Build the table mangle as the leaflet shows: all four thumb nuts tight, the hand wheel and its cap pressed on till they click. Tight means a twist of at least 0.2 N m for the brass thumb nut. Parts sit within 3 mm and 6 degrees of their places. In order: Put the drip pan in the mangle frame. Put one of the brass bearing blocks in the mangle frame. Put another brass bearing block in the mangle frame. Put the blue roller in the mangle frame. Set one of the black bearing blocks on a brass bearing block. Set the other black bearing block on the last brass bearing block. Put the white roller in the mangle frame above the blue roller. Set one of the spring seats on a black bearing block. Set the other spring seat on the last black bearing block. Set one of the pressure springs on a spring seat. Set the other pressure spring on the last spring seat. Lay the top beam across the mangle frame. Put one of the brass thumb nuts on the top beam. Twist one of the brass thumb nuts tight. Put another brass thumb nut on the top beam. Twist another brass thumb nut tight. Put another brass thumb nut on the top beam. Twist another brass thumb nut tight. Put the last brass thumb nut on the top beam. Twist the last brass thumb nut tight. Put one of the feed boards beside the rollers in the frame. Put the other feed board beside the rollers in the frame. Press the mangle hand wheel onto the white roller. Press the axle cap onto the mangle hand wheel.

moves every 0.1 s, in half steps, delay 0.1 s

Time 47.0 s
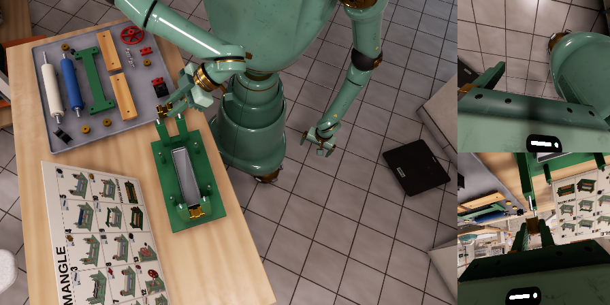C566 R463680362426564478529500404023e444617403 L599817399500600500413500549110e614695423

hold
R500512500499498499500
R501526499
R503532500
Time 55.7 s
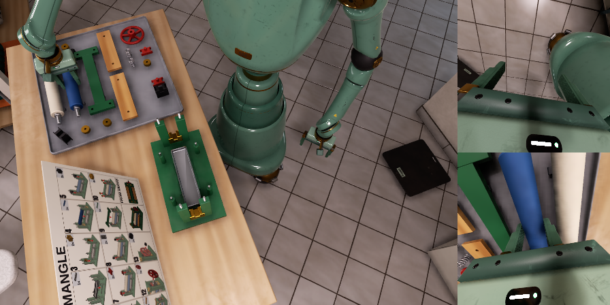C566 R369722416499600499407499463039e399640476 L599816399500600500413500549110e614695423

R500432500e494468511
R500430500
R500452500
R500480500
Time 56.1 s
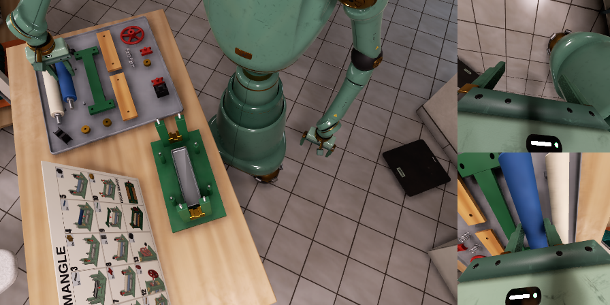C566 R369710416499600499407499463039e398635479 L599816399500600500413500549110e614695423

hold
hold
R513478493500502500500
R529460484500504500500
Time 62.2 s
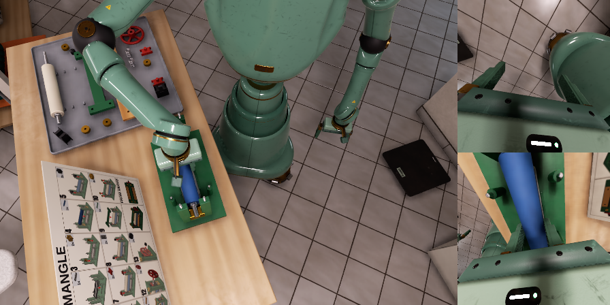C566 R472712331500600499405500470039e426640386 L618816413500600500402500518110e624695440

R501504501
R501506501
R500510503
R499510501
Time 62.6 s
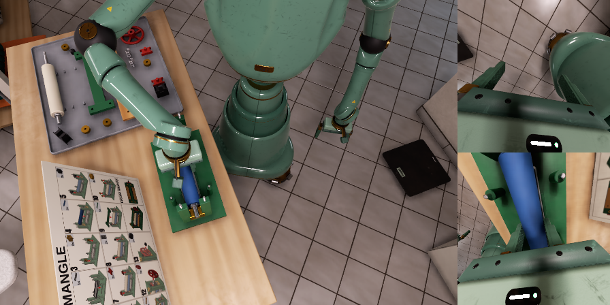C566 R472713331500600499405500470039e426641386 L618816413500600500402500518110e624695440

R500508500
R500504500
hold
hold
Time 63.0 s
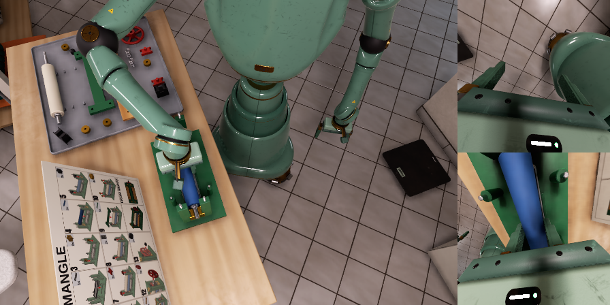C566 R472716331500600499405500470039e427642386 L618816413500600500402500518110e624695440

hold
hold
R501500501
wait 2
R503504500500500500514
R503504500500500500511
R500502500
hold
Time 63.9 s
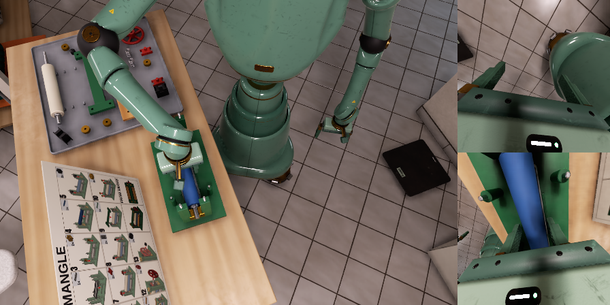C566 R472717331500600499405500470050e427643385 L618817413500600500402500518110e624695440

R499494501
R501484501
R500472500
R500460500
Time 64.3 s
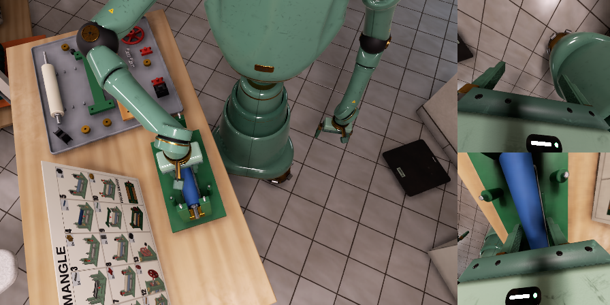C566 R472715331500600499405500470050e427642385 L618817413500600500402500518110e624695440

R500450500
R500440500
R500428500
R500418500
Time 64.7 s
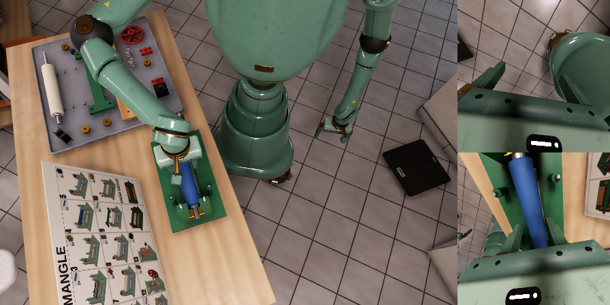C566 R472705331500600499405500470050e425637385 L618817413500600500402500518110e624695440

R477430508501510499500
R439454519501530499500
R407480530500548500483
R397496534501562501500
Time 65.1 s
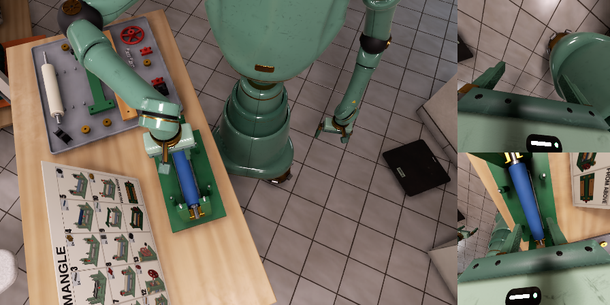C566 R467692333501600499402501479050e420629389 L618817413500600500402500518110e624695440

R399504533501570501500
R403508531501574499500
R406508531500574500500
R409508531501572501500
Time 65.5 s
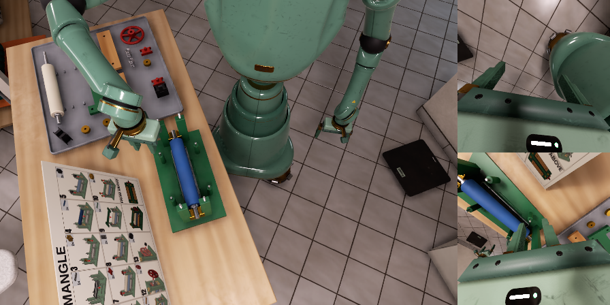C566 R446692340501600499404501527033e409627403 L618817413500600500402500518110e624695440

R410510530501572501500
R413512527500572500500
R413512527500572500500
R413512527500572500500
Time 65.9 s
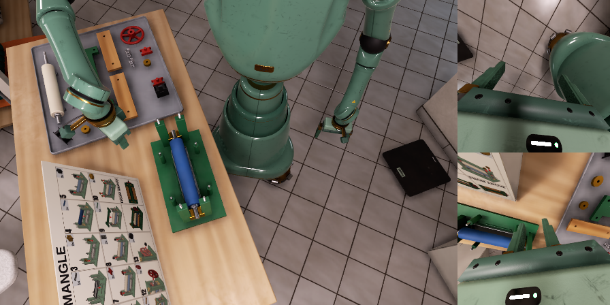C566 R427694346500600499430501572033e404626414 L618817413500600500402500518110e624695440

R414514529500572500500
R414514529500572500500
R411516529501572501500
R409516529501572501500
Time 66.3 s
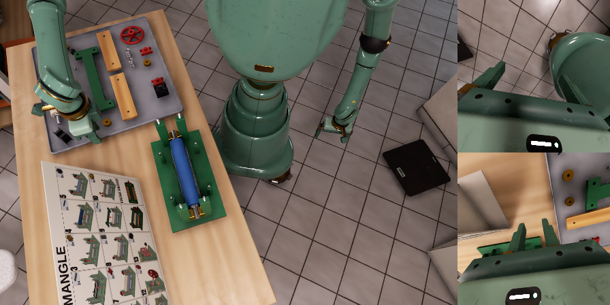C566 R409697353500600499476501597033e400627423 L618817413500600500402500518110e624695440

R407520530499572501500
R406522531499572501500
R406524531499570501500
R407526530501564501500e500500503
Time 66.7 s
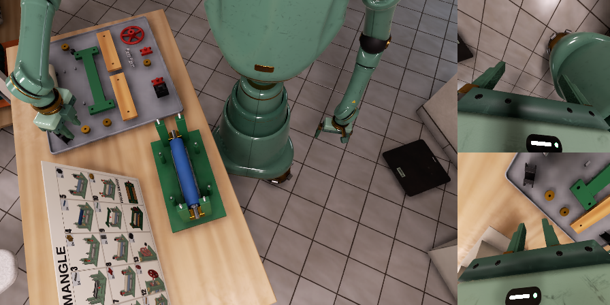C566 R390701359500600499528501596033e399628429 L618816413500600500402500518110e624695440

R421526525501548501500
R443524515499526501500
R469520510499510501500
hold
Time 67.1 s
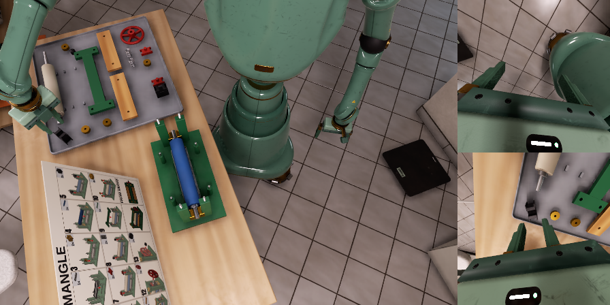C566 R373707365500600500560500580033e399629429 L618816413500600500402500518110e624695440

hold
hold
hold
hold
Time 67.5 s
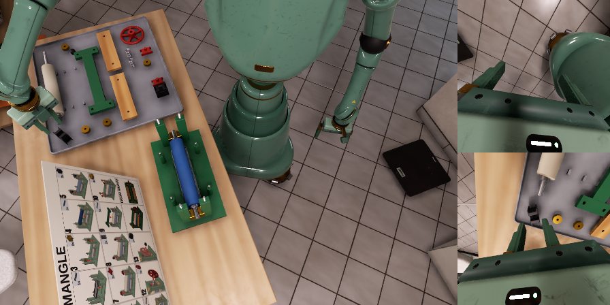C566 R372708366499600499561501579033e399629429 L618816413500600500402500518110e624695440

R500498497
hold
hold
hold
R501514501
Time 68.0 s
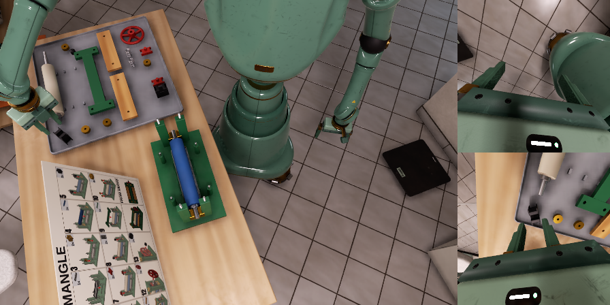C566 R372708365499600499561501579033e399629428 L618817413500600500402500518110e624695440

R503530503
R501540504501498499500
R500540503
R500536500499500499500
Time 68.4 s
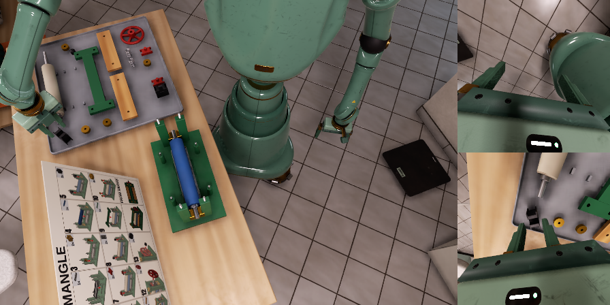C566 R372714366500600500560500580033e400631427 L618816413500600500402500518110e624695440

R500530500
R500522500
R500516500
hold
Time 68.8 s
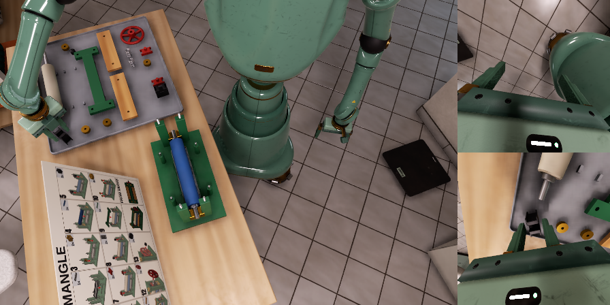C566 R372720365500600499560500580033e401634424 L618816413500600500402500518110e624695440

hold
hold
R500498500500500500493
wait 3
R501500501
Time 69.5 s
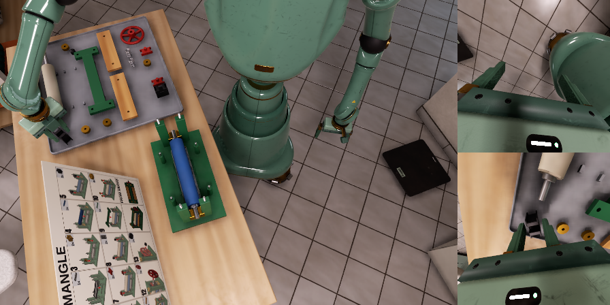C566 R372721366500600500560500580033e401634424 L618816413500600500402500518110e624695440

hold
R500500500500500500493
hold
R500500500500500500493
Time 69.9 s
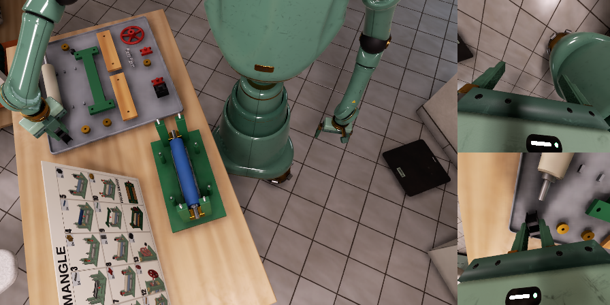C566 R372721366500600500560500580022e401634424 L618816413500600500402500518110e624695440

hold
R500494500
R500488500
R500476500
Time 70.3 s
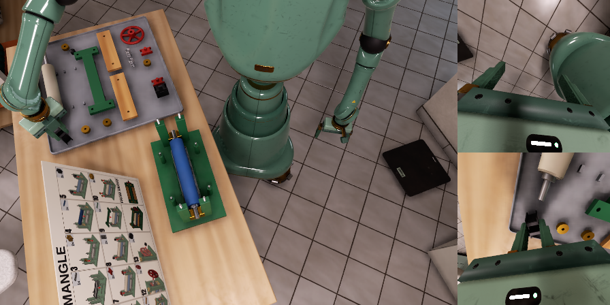C566 R372721366501600500560500580023e401634424 L618817413500600500402500518110e624695440

R501466501
R501456501
R500448500
R500456500
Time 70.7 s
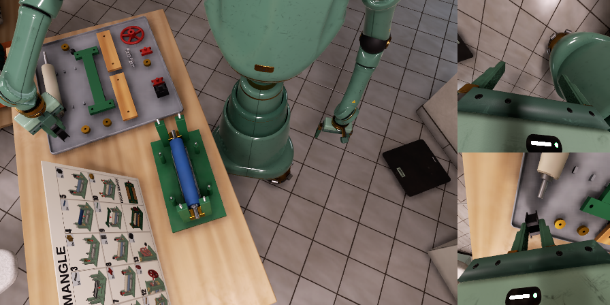C566 R372714366500600499560500580023e400632427 L618816413500600500402500518110e624695440

R500476500
hold
hold
hold
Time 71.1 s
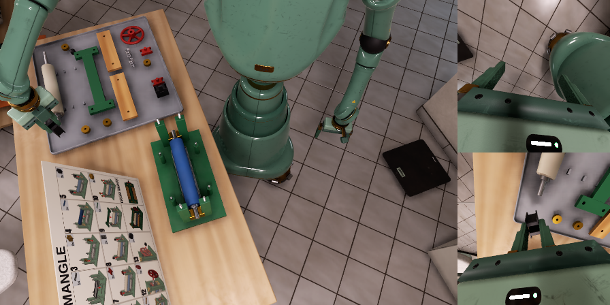C566 R372708365500600500560500580023e400630428 L618817413500600500402500518110e624695440

R510480496
R523460489500498500500
R547446474500492500500
R569446462501486501500
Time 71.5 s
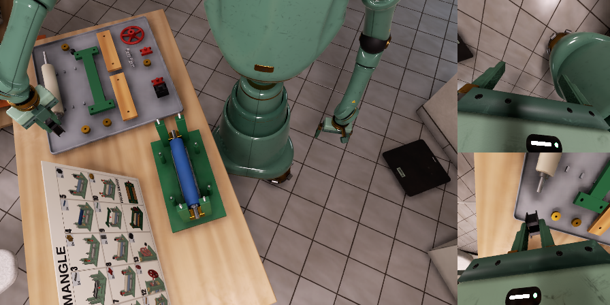C566 R373706365500600499560500580023e399629429 L618816413500600500402500518110e624695440

R588446450501480501500e505478476
R598448443500476500500
R603454443501472499500
R605458442501472499500
